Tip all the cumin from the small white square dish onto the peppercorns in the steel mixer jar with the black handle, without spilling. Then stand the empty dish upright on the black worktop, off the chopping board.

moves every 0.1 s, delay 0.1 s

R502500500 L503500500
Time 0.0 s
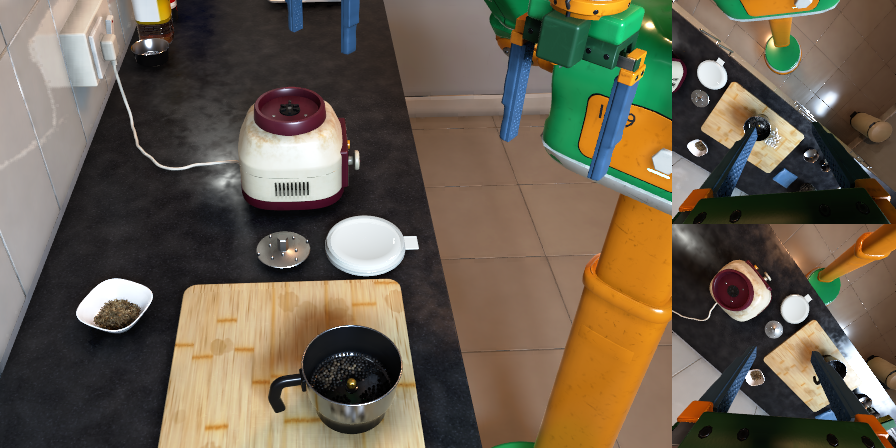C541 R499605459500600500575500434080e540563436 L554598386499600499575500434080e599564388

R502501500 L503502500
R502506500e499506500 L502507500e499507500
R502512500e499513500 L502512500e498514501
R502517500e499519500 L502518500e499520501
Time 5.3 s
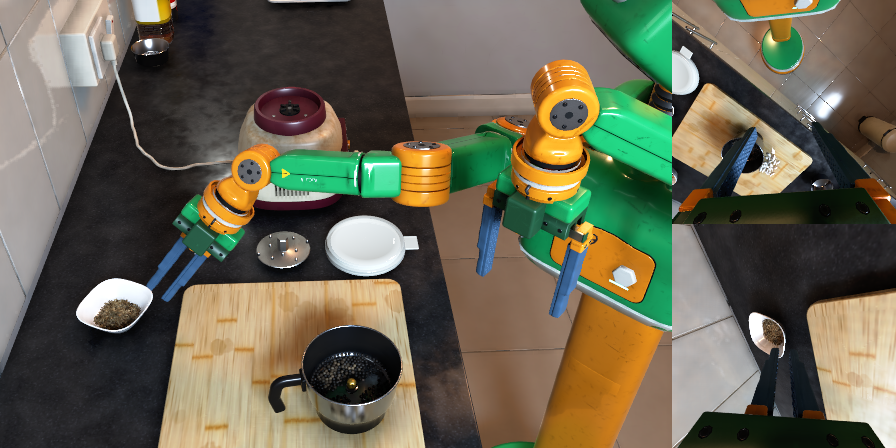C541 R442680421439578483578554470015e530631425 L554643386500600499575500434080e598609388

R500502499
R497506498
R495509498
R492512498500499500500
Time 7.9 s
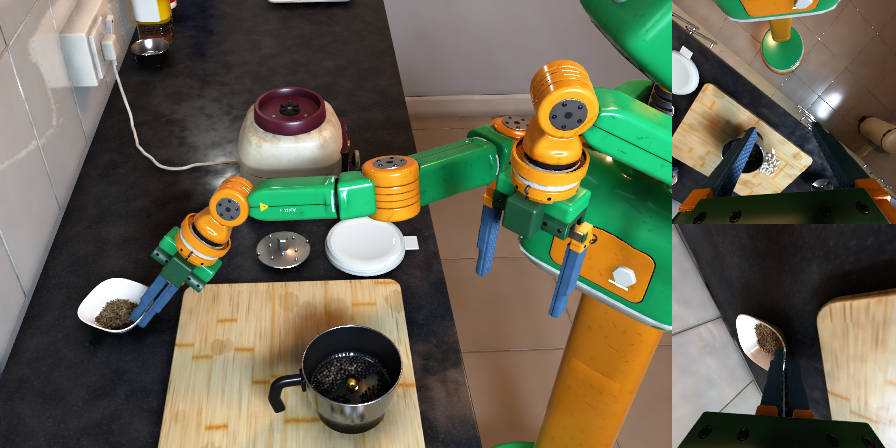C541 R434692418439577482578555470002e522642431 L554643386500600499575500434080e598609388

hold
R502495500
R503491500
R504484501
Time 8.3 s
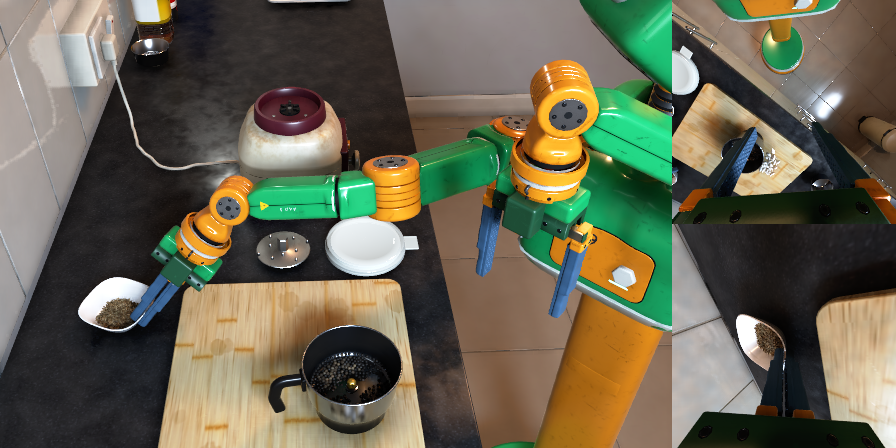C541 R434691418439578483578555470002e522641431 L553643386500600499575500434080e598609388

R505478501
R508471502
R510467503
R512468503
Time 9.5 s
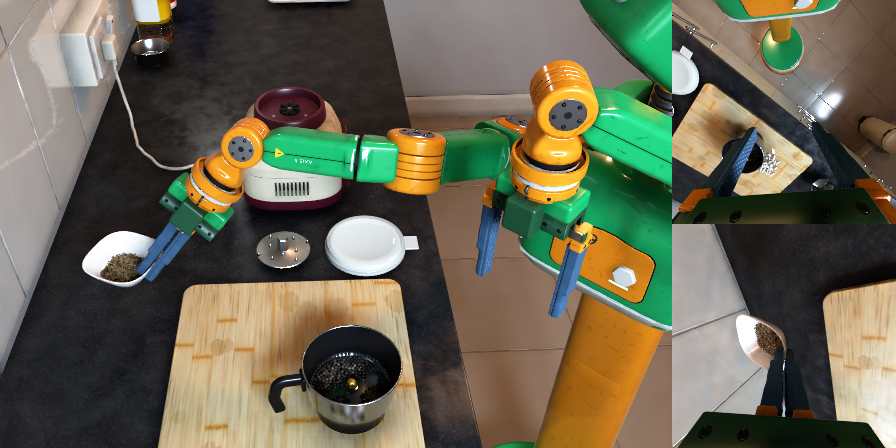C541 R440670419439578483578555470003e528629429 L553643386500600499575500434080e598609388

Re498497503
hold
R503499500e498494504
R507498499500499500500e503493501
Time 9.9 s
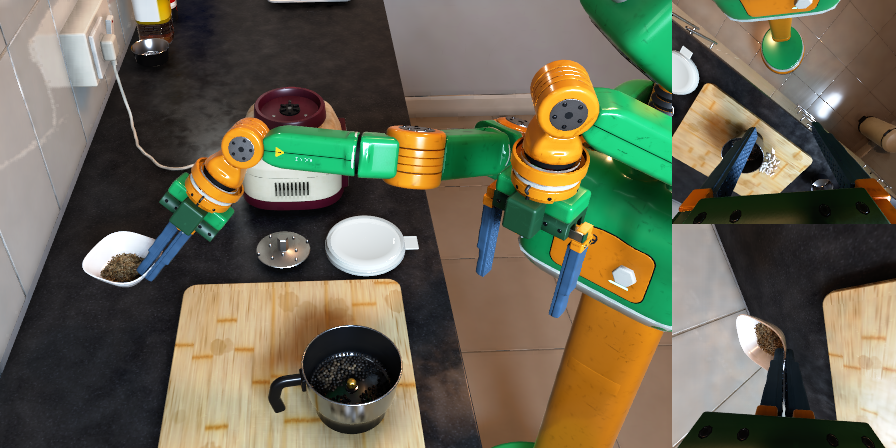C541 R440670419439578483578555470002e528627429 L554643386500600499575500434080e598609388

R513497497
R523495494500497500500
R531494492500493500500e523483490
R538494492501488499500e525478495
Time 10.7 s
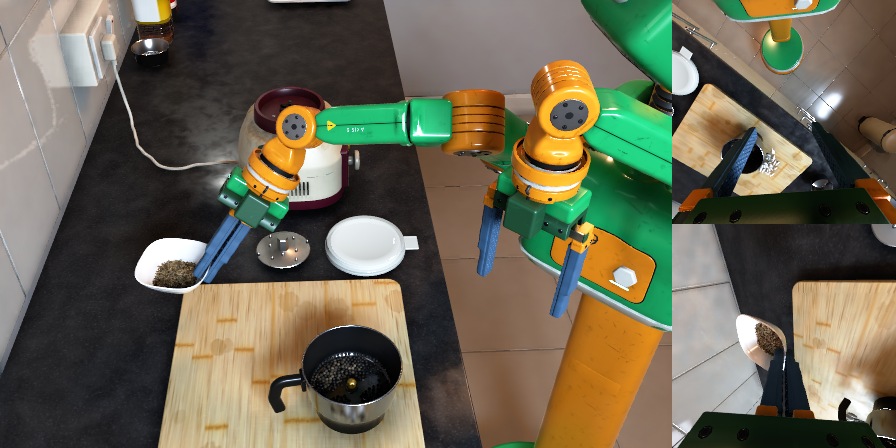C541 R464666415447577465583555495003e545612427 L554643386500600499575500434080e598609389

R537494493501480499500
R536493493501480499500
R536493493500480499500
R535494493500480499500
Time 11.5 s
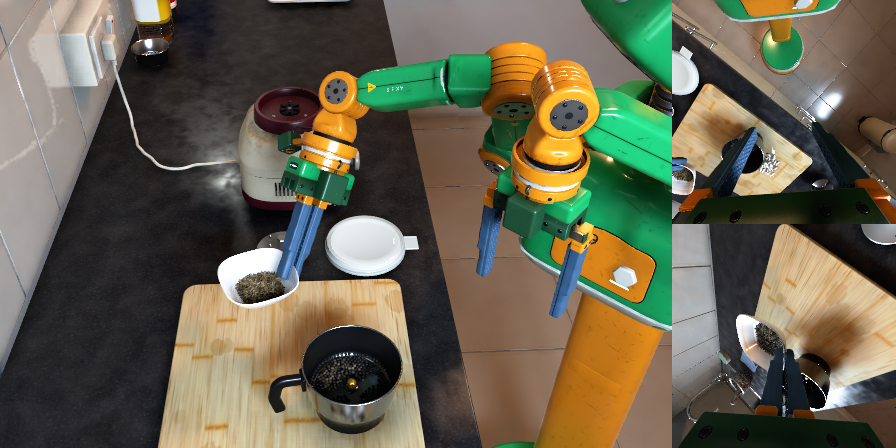C541 R492662410476578442574553540003e555604433 L554643386500600499575500434080e598609388

R531495493498482491500
R530495493499482491500
R530496493499482491500
R530496493499482490500
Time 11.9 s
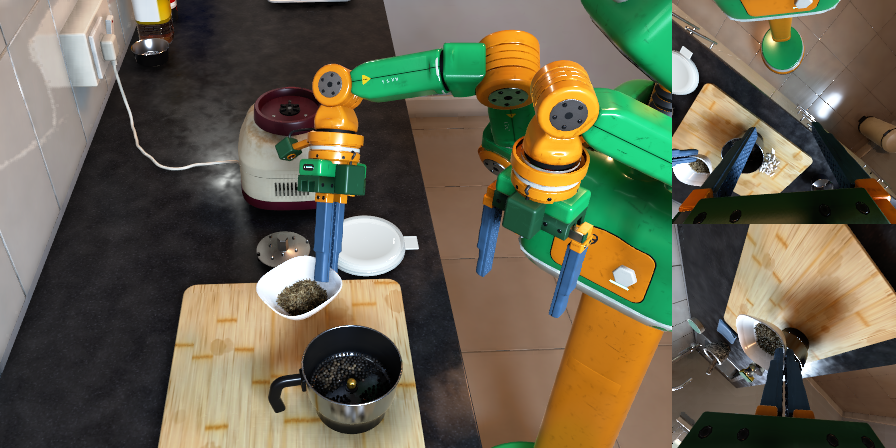C541 R504660407501579438568545558003e553602436 L554643386500600499575500434080e598609388

R530496493499483490500
R529496493500483490500
R529496493501483490500
R529496492502483490500
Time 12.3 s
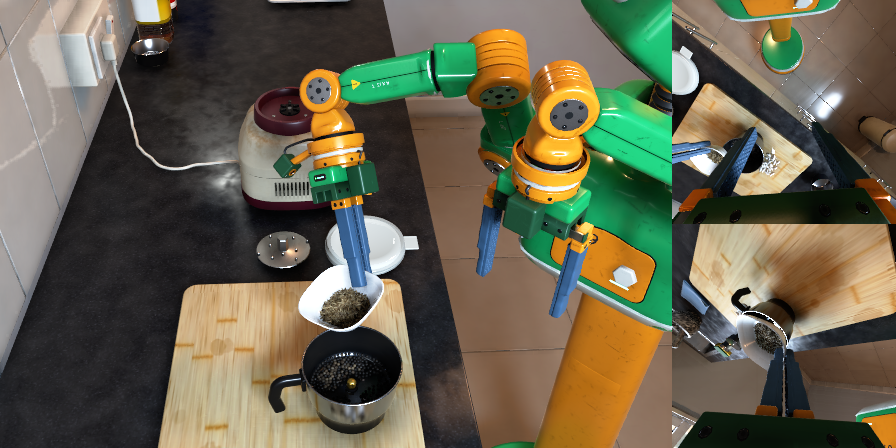C541 R515659405527578443557535574003e549603436 L554643386500600499575500434080e598609388

R530496491502485490500
R530496491502489491500
R529496491501492493500e505499498
R523497493501495496500e506497500
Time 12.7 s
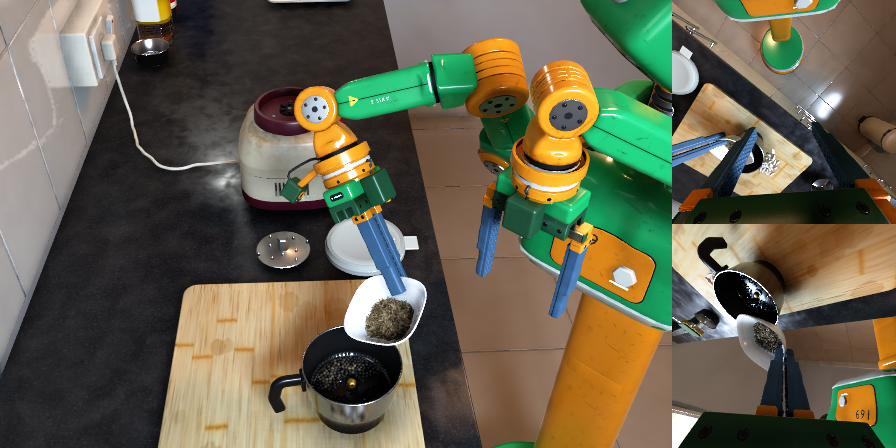C541 R527658401545575452547526585003e550604435 L554643386500600499575500434080e598609388

R516498496
R508499499500500499500
hold
R501500500
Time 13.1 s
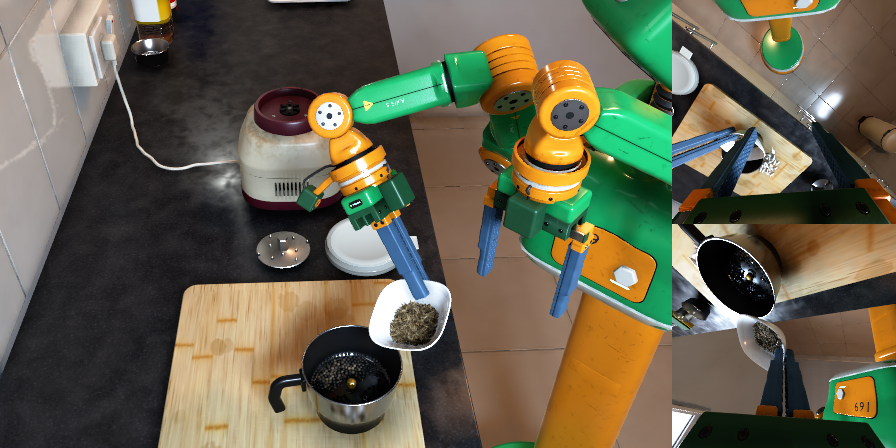C541 R531657400548575453546524585003e552603434 L554643386500600499575500434080e598609388

hold
R502499500499500500500
R502499500
R503499499500501499500
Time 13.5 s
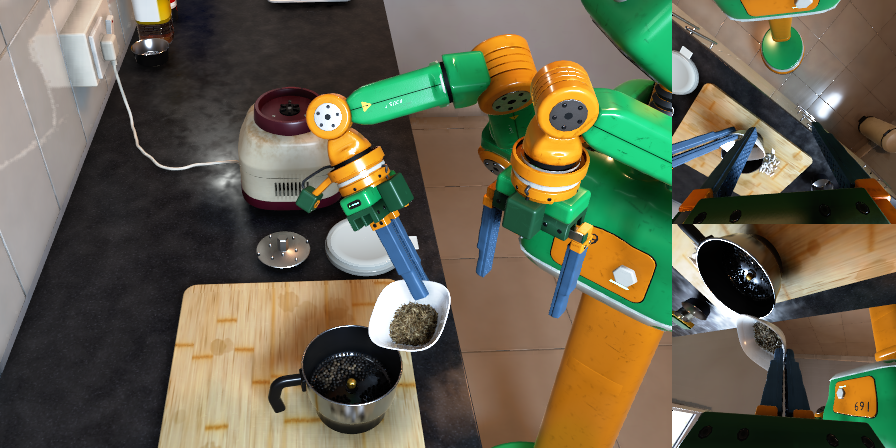C541 R531657400548574453546524585002e552603435 L554643386500600499575500434080e598609388

R503499498502502498500
R504498497502504496500
R503497497502505495500
R503497496502506493500
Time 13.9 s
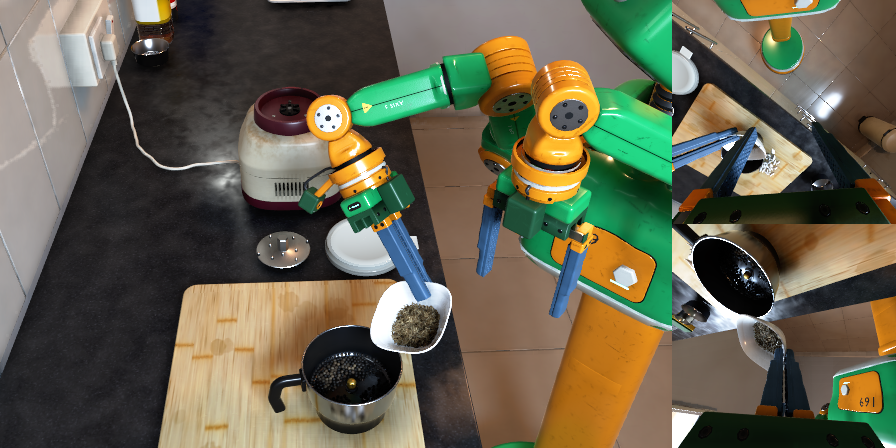C541 R532657399549573453551519584002e552604434 L554643386500600499575500434080e598609388

R502496495502508491500
R502495493502511488500
R501495492503512487500
R500495491502512486500
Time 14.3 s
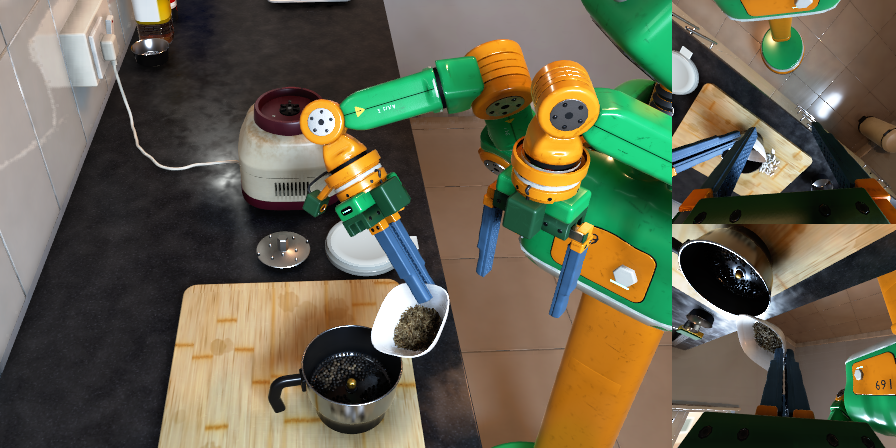C541 R532655396554567449565506576003e549605434 L554643386500600499575500434080e598609388

R499495490502512486500
R498495490501513485500
R497495491501513486500
R496495492500513486500
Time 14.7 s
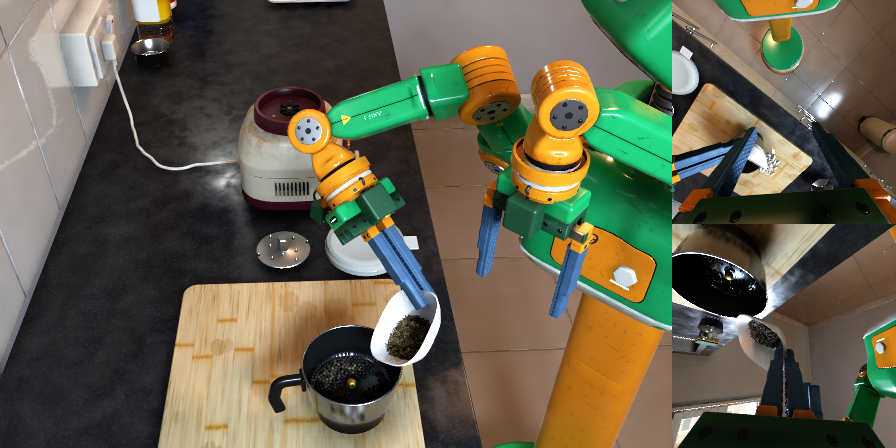C541 R530653392557556440577489563003e545606434 L554643386500600499575500434080e598609388

R496496492500512486500
R495497493499512487500
R495497494498511488500
R495497495498510488500
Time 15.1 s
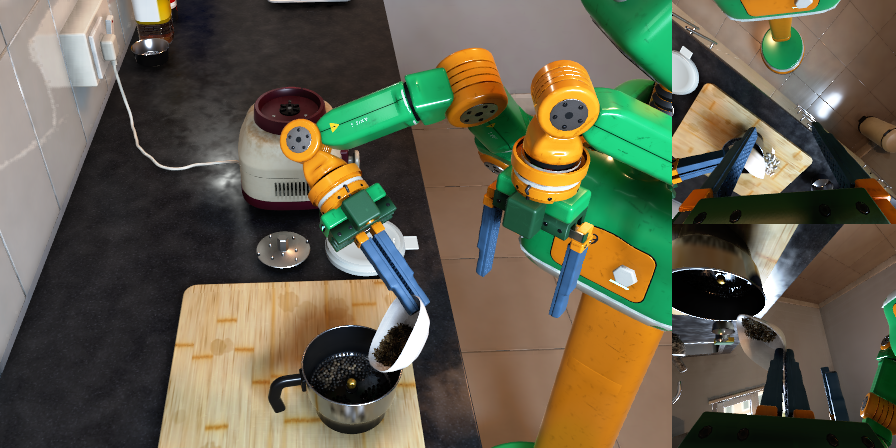C541 R528652389556545430583474550003e542608435 L554643386500600499575500434080e598609388

R495497496498510489500
R494497497498510489500
R495497497497510489500
R495497498497510489500
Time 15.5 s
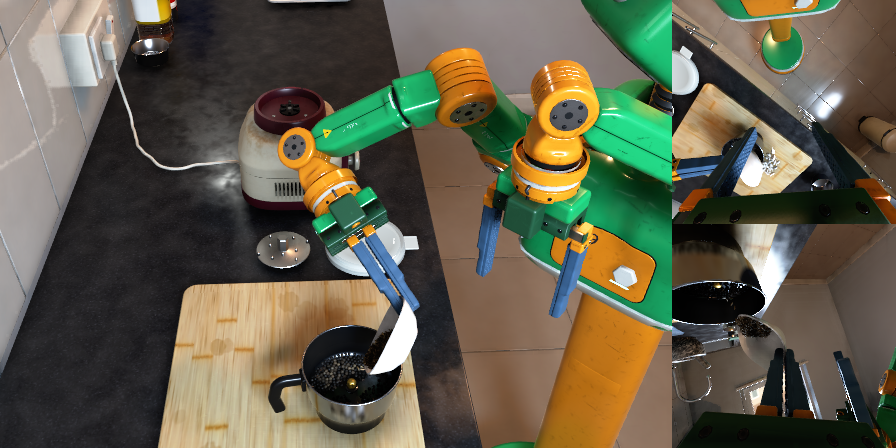C541 R525651387552533421583461539003e539608436 L554643386500600499575500434080e598609388

R495497498497510489500
R494498499496510490500
R494499499495510490500
R494499500495510490500
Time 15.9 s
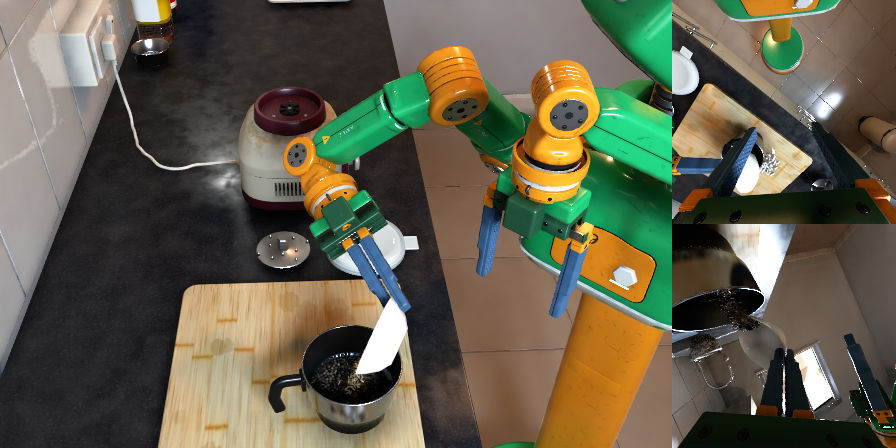C541 R522650386544521413581450529002e537609438 L554643386500600499575500434080e598609388

R495498500495510490500
R495498500495510490500
R496498501495509490500
R496498502494509491500
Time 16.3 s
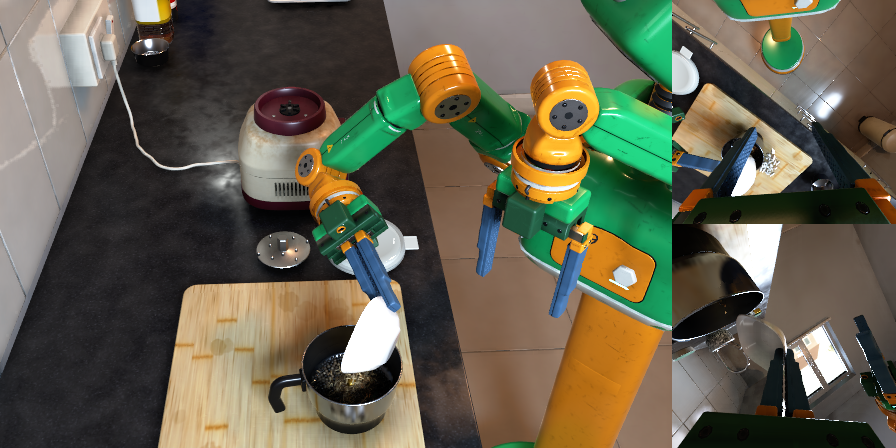C541 R519649386533508406577440522002e535609439 L554643386500600499575500434080e598609388

R496499502494509491500
R496499502495508492500
R498499502496506494500
R499499502496505496500
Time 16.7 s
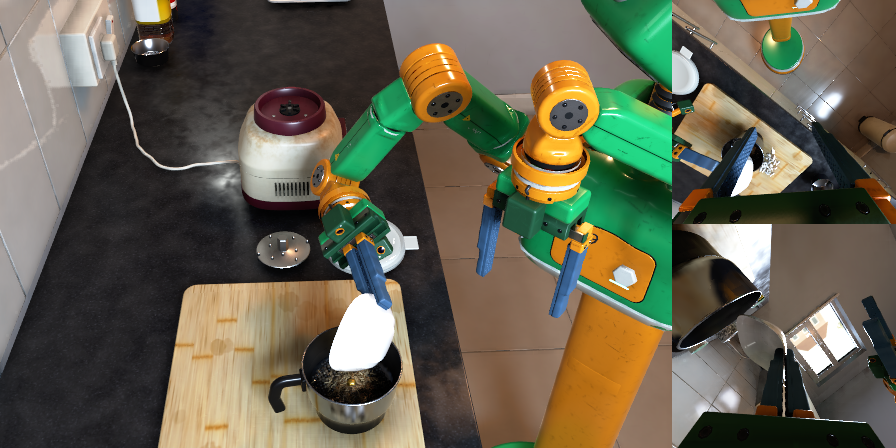C541 R517649387522497403571432518002e533610441 L554643386500600499575500434080e598609388

R500500502497504497500
R500500501498503498500
R501500500499501499500
hold
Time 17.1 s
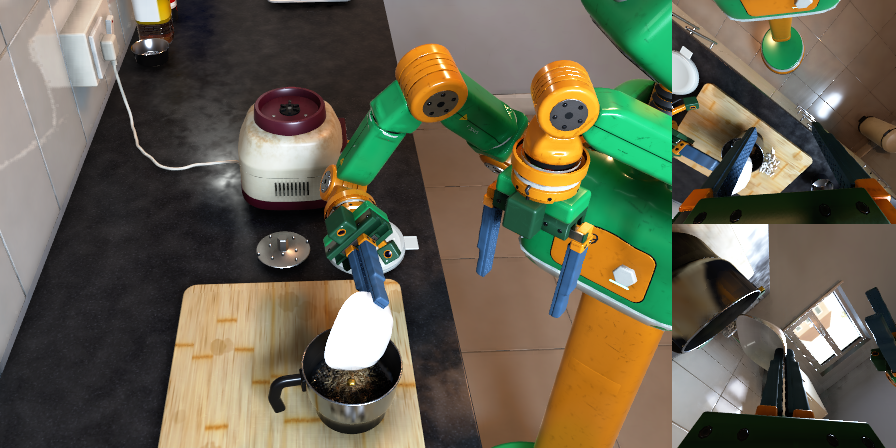C541 R516649387518493402570430518002e532610442 L554643386500600499575500434080e598609388

hold
R503496500
R503491500
R502485500501501501500
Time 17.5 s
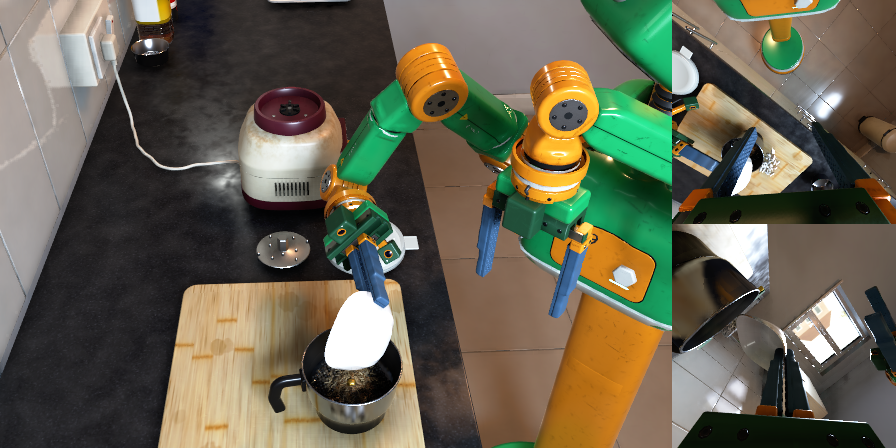C541 R516648387518494402570430517002e533609442 L554643386500600499575500434080e598609388

R500481501502501503500
R495480503504501506500
R488483505507501509500
R482488508509503511500
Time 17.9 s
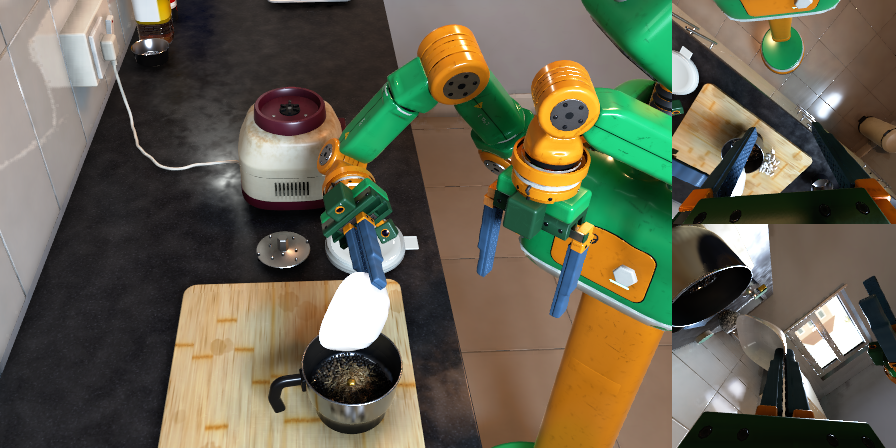C541 R514640388517502402575435512002e540604444 L554643386500600499575500434080e598609388

R478494510511504513500
R477499511511504513500
R476502511512503513500
R475504511513503513500
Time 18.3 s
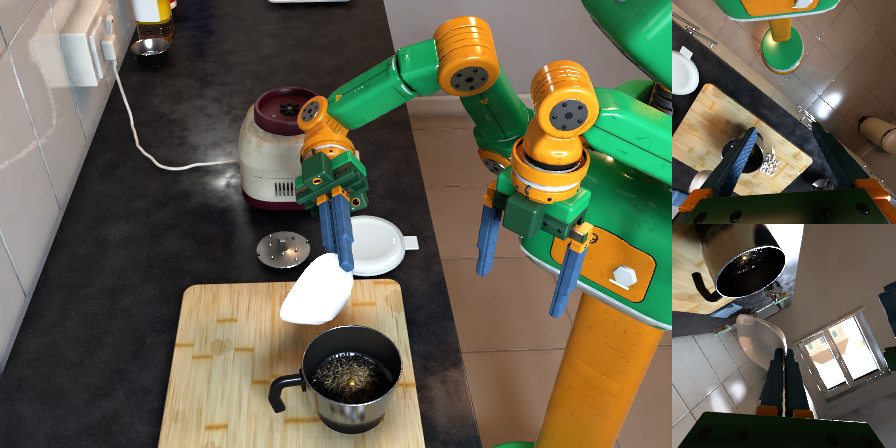C541 R504639392511521403586449498002e542603444 L554643386500600499575500434080e598609388

R475506511513504514500
R475507511513504514500
R475506511513504513500
R474507511514504513500
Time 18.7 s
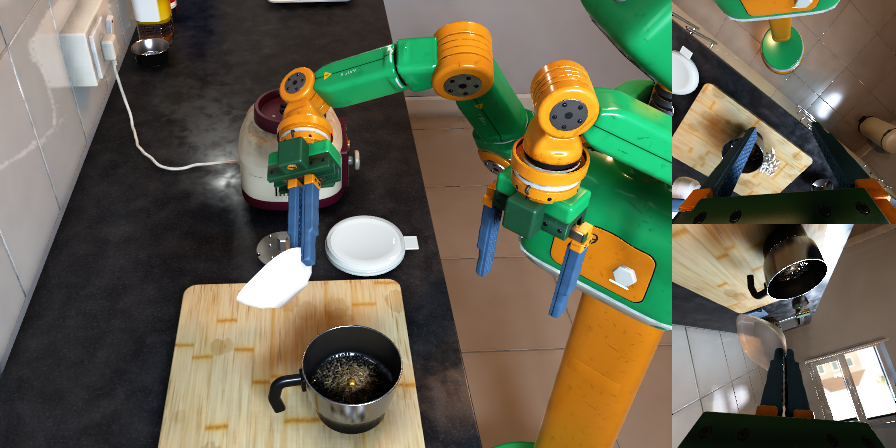C541 R492642397500541409594468486002e541604442 L554643386500600499575500434080e598609388

R473508512514503513500
R472510512514503512500
R471510513514504512500
R471511513514504513500
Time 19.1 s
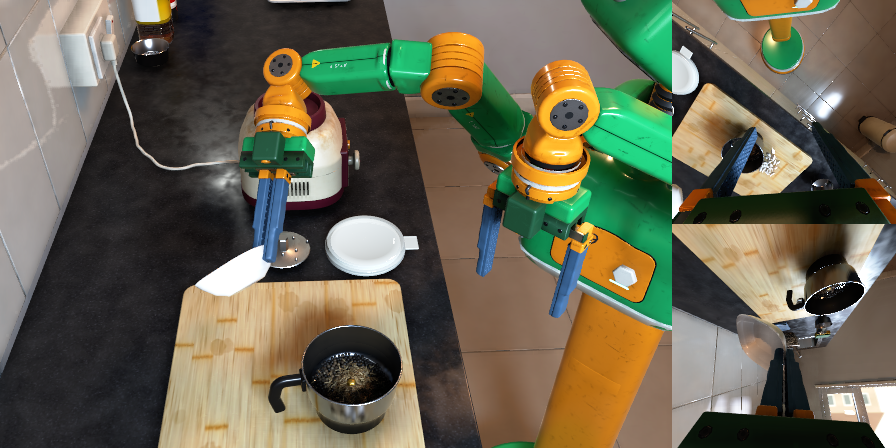C541 R480646401488557419597489478002e537607441 L554643386499600499575500434080e598608388

R471511513514504513500
R471513514515503512500
R470514515515503512500
R469515516515504512500
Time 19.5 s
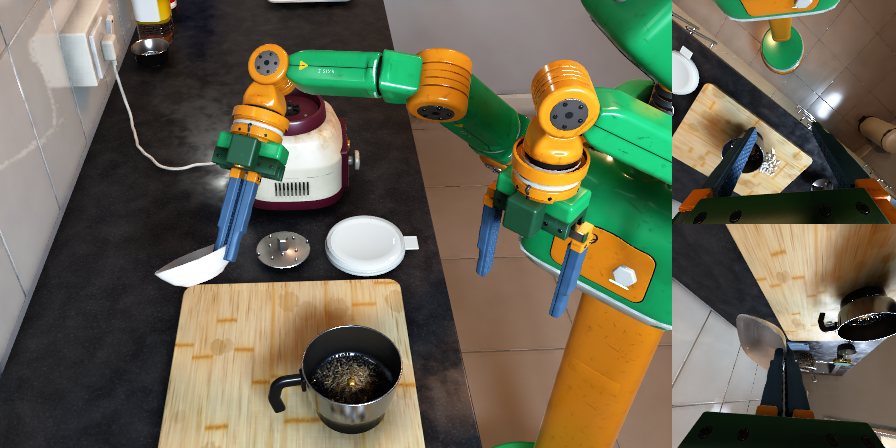C541 R467651407474570433596510474002e533611439 L554643386499600499575500434080e599608388

R468517516515504512500
R468519516515503512500
R468521517515503512500
R469524518516504511500
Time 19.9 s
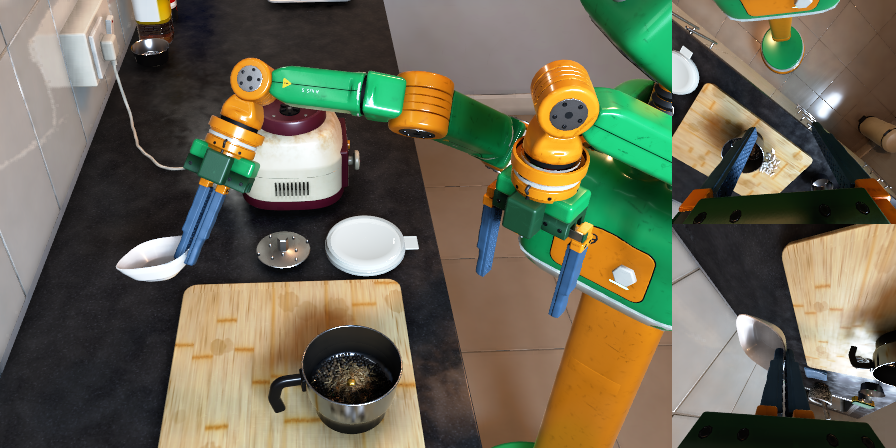C541 R453659413459576450591531474002e528617437 L554643386499600499575500434080e599608388

R469528518516504511500
R471533517516503511500
R474536516515503510500
R481536513511503508500
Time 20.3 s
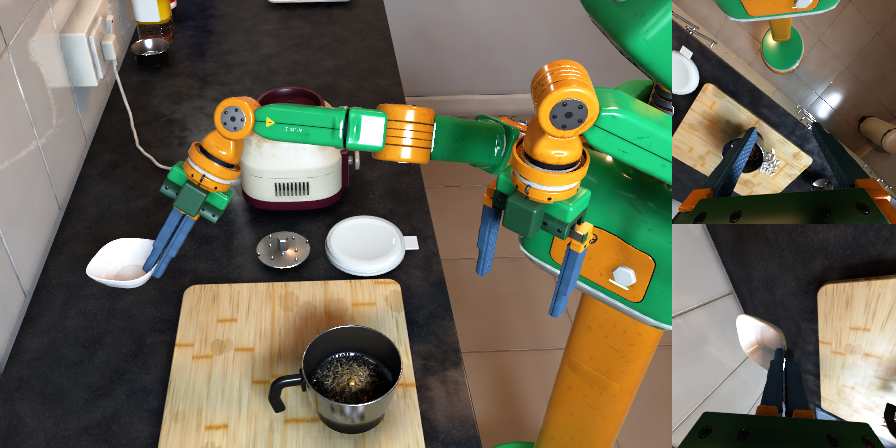C541 R440672419446578469584549478002e524627435 L553643386499600499575500434080e599608388

R488535510507502505500
R495532507
R499528504
R502522503
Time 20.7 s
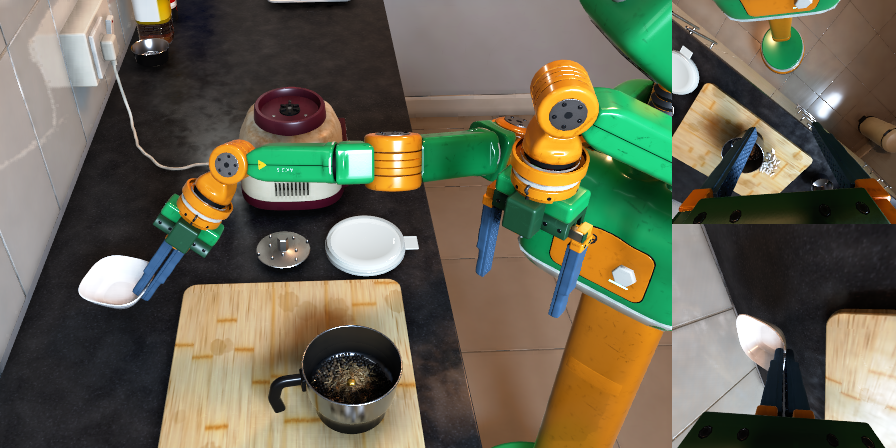C541 R436685421442578474582554480002e522634434 L553643386500600499575500434080e599608388

R503516502
R503510501
R503506500
R502503500
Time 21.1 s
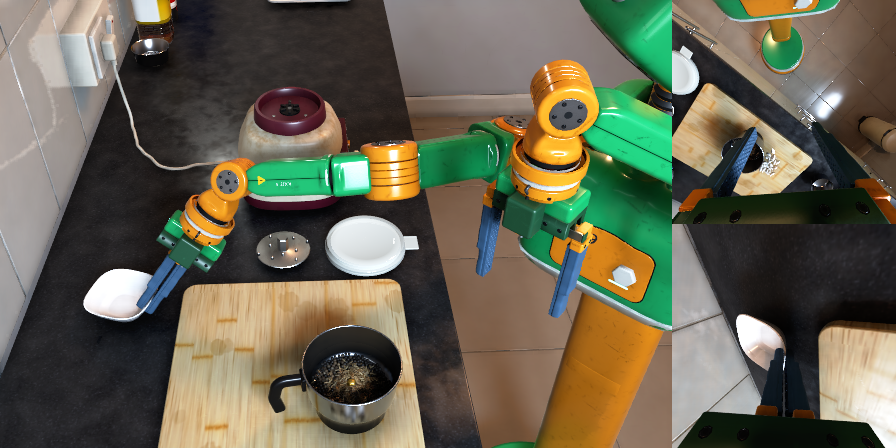C541 R436690422442578475582554480002e521636433 L554643386500600499575500434080e599608388

hold
R502499501501500501500
hold
hold
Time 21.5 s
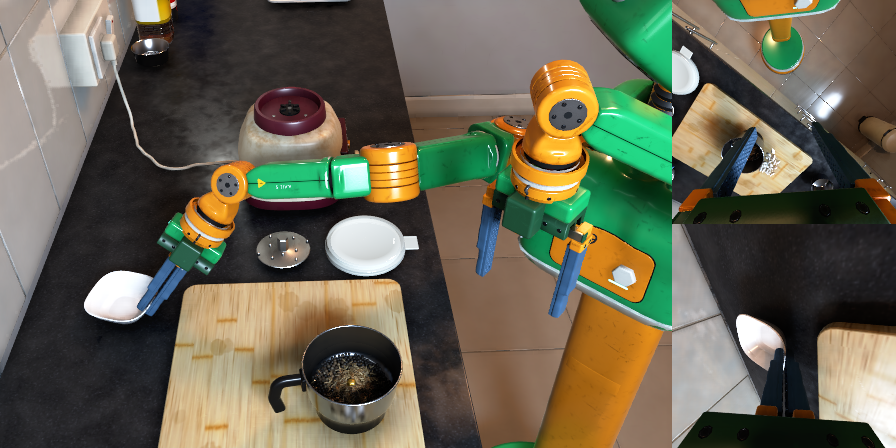C541 R436691422442578475581555481002e521637433 L553643386500600499575500434080e599608388

hold
R503501500
R503503500
R503503500
R503502501
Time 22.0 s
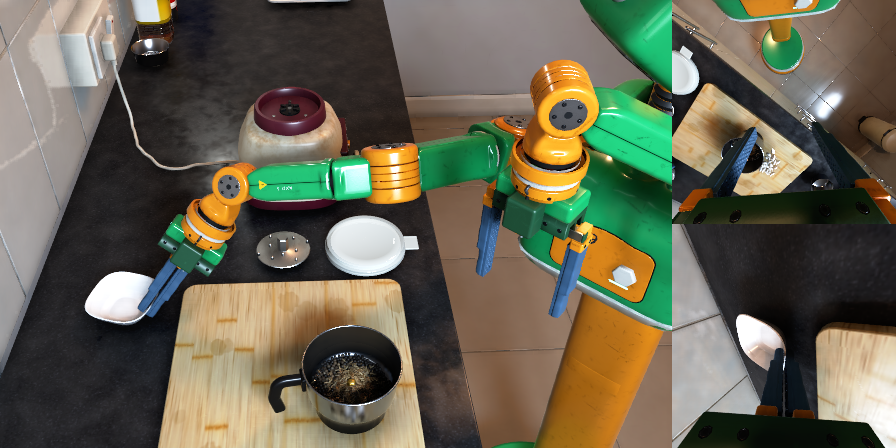C541 R436692422442577475581555480002e521637433 L554643386500600499575500434080e599608388

R502499500
R502499500
hold
hold
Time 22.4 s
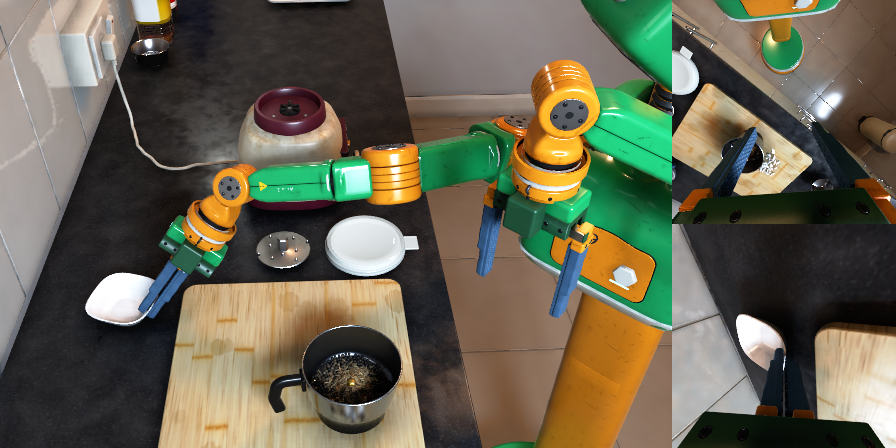C541 R436692421442578475581555481002e521637433 L554643386500600499575500434080e599608388

hold
hold
R502499501500500500514
R502499501500500500512
hold
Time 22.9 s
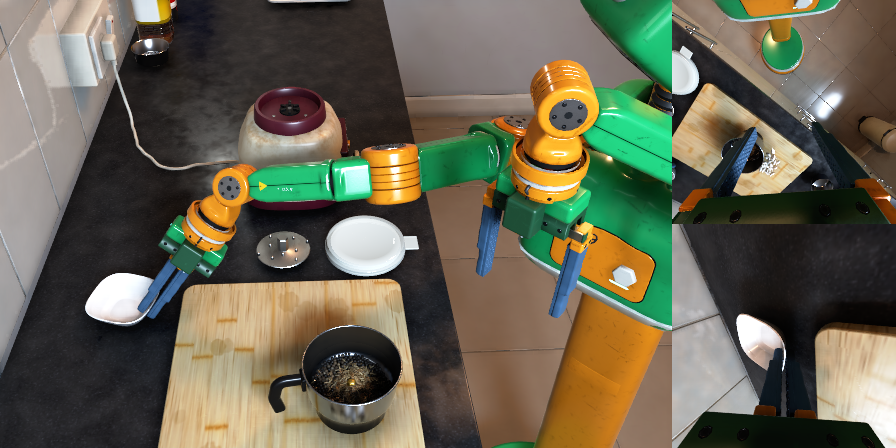C541 R436692422442578475582555481016e521637433 L554643386500600499575500434080e599608388

R504497501
R507494502
R511489503
R514483505500500500512
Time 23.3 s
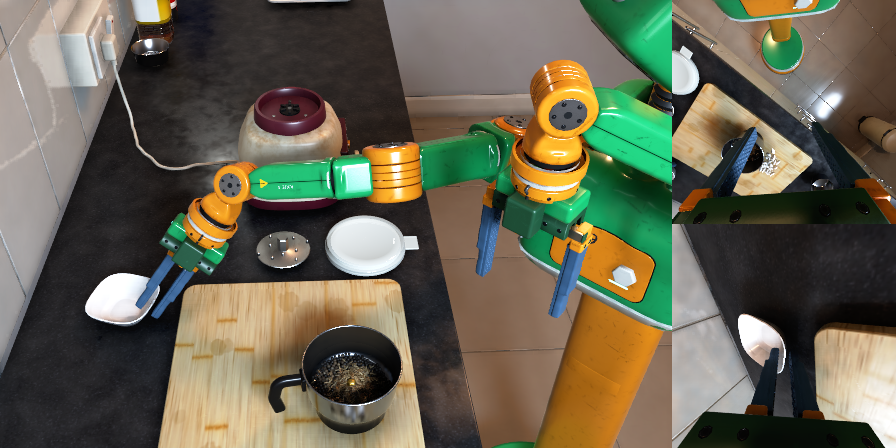C541 R437690422442578475581555480014e523634432 L553643386500600499575500434080e599608388

R518475507
R522468508500500500540
R520462507500500500540
R515459505500500500532
